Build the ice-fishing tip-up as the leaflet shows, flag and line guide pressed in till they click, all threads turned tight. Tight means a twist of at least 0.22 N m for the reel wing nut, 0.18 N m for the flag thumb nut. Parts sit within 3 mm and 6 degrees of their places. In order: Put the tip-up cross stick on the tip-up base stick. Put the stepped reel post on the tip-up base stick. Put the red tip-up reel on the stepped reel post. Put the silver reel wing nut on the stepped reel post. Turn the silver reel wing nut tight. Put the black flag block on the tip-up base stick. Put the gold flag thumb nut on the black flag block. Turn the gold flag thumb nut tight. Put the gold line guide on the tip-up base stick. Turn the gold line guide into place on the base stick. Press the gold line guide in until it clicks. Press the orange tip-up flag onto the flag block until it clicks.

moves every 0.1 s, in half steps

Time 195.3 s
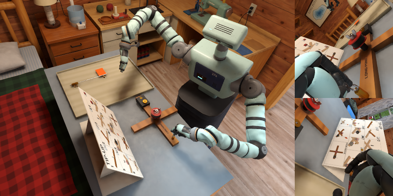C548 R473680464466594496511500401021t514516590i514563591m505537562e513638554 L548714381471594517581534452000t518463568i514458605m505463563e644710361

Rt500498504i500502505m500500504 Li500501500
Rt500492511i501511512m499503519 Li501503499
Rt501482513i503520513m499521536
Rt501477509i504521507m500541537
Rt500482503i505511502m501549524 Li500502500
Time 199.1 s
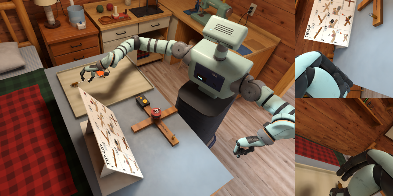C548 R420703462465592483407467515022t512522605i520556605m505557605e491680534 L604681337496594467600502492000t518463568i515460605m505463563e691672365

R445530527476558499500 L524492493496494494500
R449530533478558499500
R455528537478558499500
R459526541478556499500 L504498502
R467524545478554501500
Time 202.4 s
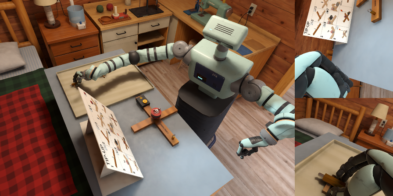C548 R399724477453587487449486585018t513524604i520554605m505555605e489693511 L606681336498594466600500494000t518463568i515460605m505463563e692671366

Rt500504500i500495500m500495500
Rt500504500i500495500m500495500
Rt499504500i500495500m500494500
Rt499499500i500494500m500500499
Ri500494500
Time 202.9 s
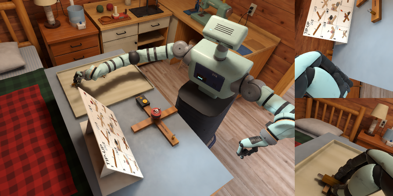C548 R399724477453587487450486585009t513527605i520547606m506550606e489693511 L606681336498594466600500494000t518463568i515460605m505463563e692671366

Rt499503499i500499499m500497499
Rt500508498i499498498m500495499
hold
hold
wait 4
R502500504
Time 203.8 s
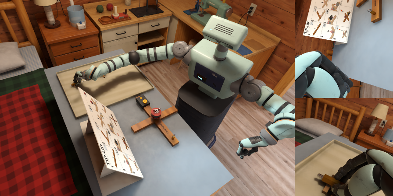C548 R399724477453587487450486585008t514528604i520547605m506549605e489693511 L606681336498594466600500494000t518463568i515460605m505463563e692671366

R506500506
R510500508
R512500508
R510500508
hold
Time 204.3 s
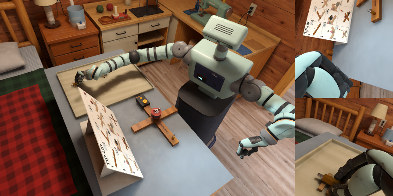C548 R401724479453587487450486585008t514528604i520547605m506549606e489694514 L606681336498594466600500494000t518463568i515460605m505463563e692671366

hold
Rt499506498m499495498
hold
Rt499504499m499496499
Rt500502500i500499500m500499500
Rt500499500i500501500m501501500
R504500502t500499500i500502500m501502500
Rt500498500i500502500m500502500
R502498502t500497500i500503500m500503500
Rt499494500i500507500m500506500
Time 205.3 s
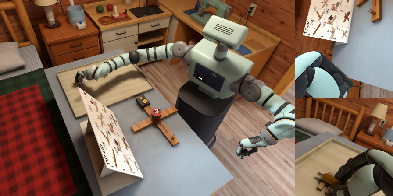C548 R401725479453587487450486585013t514525605i520550605m506552606e489694514 L606681336498594466600500494000t518463568i515460605m505463563e692671366

Rm500505500
Rt499495500
Rt499497500
Rt499501500m499500499
R502498502502500500500
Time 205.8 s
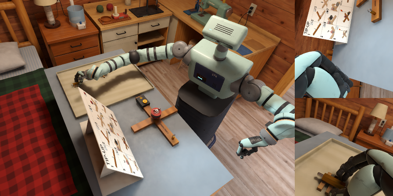C548 R401724479453587487450486585023t513520605i520556605m506557605e489694514 L606681336498594466600500494000t518463568i515460605m505463563e692671366

R502498500504500502500
R502496498512500508500
R504498498522502513500t500501500
R504500498528504515500 L502498502
R502500500528504517500
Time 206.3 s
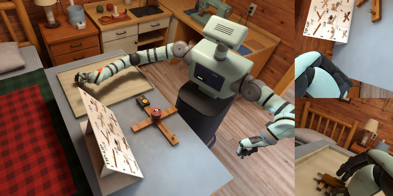C548 R401724478445583503453466582023t512521605i520556605m505557605e490696511 L606681336498594466600500494000t518463568i515460605m505463563e692671366

R500502500524504515500t501502500
R500504502518502510500
R498504502510500506500t501504499
R498502504
Rt501503499
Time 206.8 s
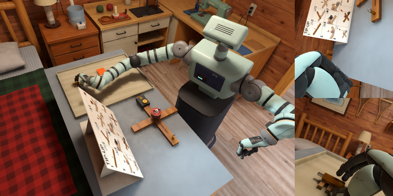C548 R401724478439579512456455578022t512522604i520556605m505557605e490698508 L606681336498594466600500494000t518463568i515460605m505463563e692671366

R498502506500502500500
Rt501503500
R500500504
hold
Rt500501500i500497500m500498500
Rt500499500i500495500m500496500
Ri500495500m500496500
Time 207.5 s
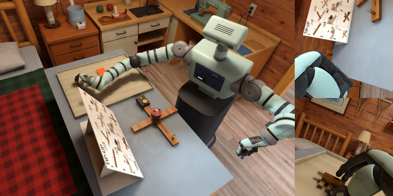C548 R401724478439579512457455578019t513523604i520554605m505555605e490698508 L606681336498594466600500494000t518463568i515460605m505463563e692671366

Ri500494500m500496500
Ri500494500m500496500
Ri500498500m500496500
Ri500500499m500495500
Rm500498500
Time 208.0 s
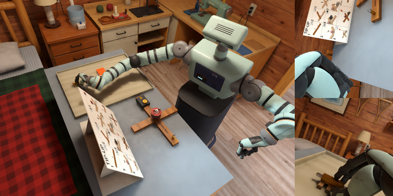C548 R401724478439579513457454578015t513522604i520549606m505549605e490698508 L606681336498594466600500494000t518463568i515460605m505463563e692671366

Rt500505499i499496499m500499499
Rt500508498i499494499m500499498
Ri499495499m500499499
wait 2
Rt501508498i500497499
R502498504t501509498m500498499
R502496504t501510498i499496499
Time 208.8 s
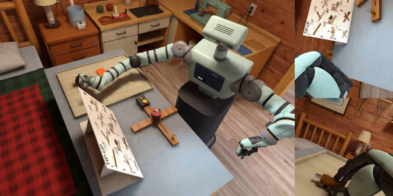C548 R401725478440579513457455578009t513524604i520545605m505547604e490698508 L606681336498594466600500494000t518463568i515460605m505463563e692671366

Rt501511498i499495499m500497499
Rt501512497i499494498m500496499
R502496504t501514496i499493498m500496499
R502490504502500498500t501515495i498492497m499495498
R502482502504500494500i498491497m499494498
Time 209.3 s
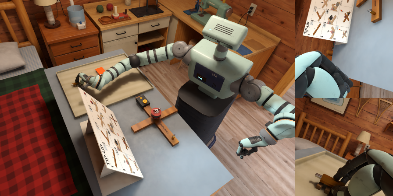C548 R401724478440579513457454578008t513526604i520545605m505547604e490698508 L606681336498594466600500494000t518463568i515460605m505463563e692671366

R500472500506500488500t501512497i498492497m499495498
R500464500508500484500t501510497i498493497m500496498
R502468500506500486500
R502478502504500492500t502511497i498494498
R502488502502500496500
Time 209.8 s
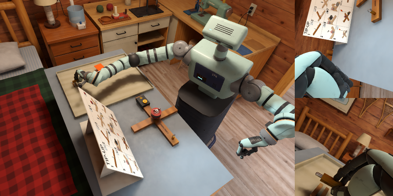C548 R401717478449584518452455575008t513525604i520545605m505546605e489694505 L606681336498594466600500494000t518463568i515460605m505463563e692671366

R502494502
hold
hold
R508488496504494498500
R518478490510488496500e498492512
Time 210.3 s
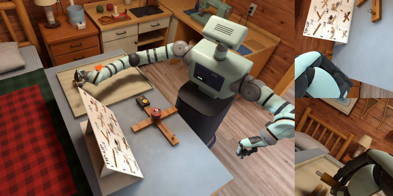C548 R402716477450584519449454572008t513525604i520545606m505546605e489693506 L606681336498594466600500494000t518463568i515460605m505463563e692671366

R531466481518482492500e498490518
R543456469524474489500i498492497e497490520
R551454459528468489500t500513496m500496498
R557456455530466489500t501514496i498491496m500495498
R561462452530466489500t501515496
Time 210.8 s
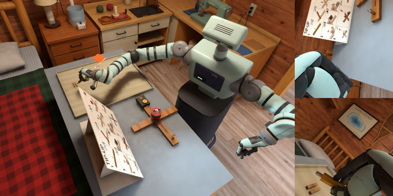C548 R415705467451583526428445542008t513525604i520544605m506546605e488691512 L606681336498594466600500494000t518463568i515460605m505463563e692671366

R563466452532466489500i498491496
R565472450532466491500e498492498
R567476448532466491500e498490494
R569478446534464491500e498494488
R569480446534464493500e498494484
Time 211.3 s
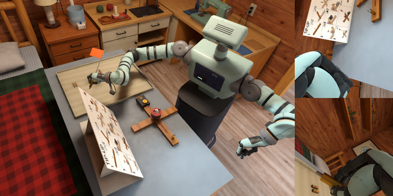C548 R433698453447577535417444497007t513525605i520545605m506546605e488689512 L606681336498594466600500494000t518463568i515460605m505463563e692671366

R569482448532466495500e499496480
R569484448532466495500e499496476
R567486448532466497500e499496472
R567490450534466497500e499494470
R569490450534466499500e499494468
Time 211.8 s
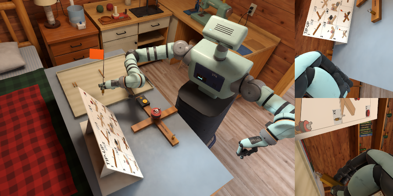C548 R452695438437566539424454454007t513525605i520544605m506546605e488688506 L606681336498594466600500494000t518463568i515460605m505463563e692671366

R569490450532466499500e501494464
R569492450532466501500e501492462
R569494450532466501500
R569494450532466503500
R569494450532464505500
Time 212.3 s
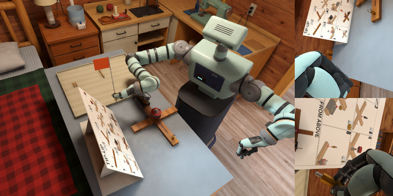C548 R470693423422553535446473420007t513525605i520544605m506546605e488687495 L606681336498594466600500494000t518463568i515460605m505463563e692671366

R569496452532464505500e507484456
R567496452532466505500e507480456
R565498454530468507500e509484456
R559498460528470507500e511486460
R545498471520478505500e509488470
